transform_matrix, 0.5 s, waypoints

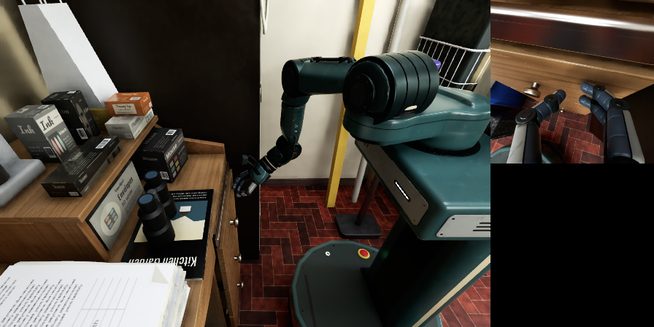R 458 -176 164, 74 20 -65, 27 -96 0, 17, tips 0 -16 122, 10 17 124, -10 15 123. Camera 401 395 709, 4 -80 -60, -100 -2 -3
matrix: 0.622 0.268 0.735 0.458 0.173 -0.963 0.205 -0.176 0.763 -0.001 -0.646 0.164; gripper: 0.017; thumb: 0.000 -0.016 0.122; index: 0.010 0.017 0.124; middle: -0.010 0.015 0.123

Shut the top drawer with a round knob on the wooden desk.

matrix: 0.618 0.268 0.739 0.447 0.174 -0.964 0.203 -0.177 0.766 0.003 -0.642 0.174; gripper: 0.067; thumb: 0.000 -0.040 0.122; index: 0.010 0.056 0.120; middle: -0.010 0.038 0.123
